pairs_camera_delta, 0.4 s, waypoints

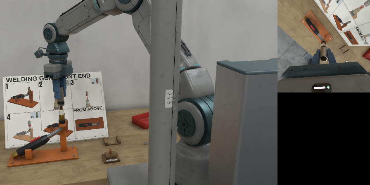R -287 8 1128, -1 96 28, 36 -26 90, 24. Base. Camera 1373, 1 -96 -28

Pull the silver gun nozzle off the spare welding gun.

position x=+27 y=-26 z=+13 rotation rx=+0.2 ry=-6.6 rz=-1.9 grip=-24 | base forward=+0 left=+0 turn_left=+0.0
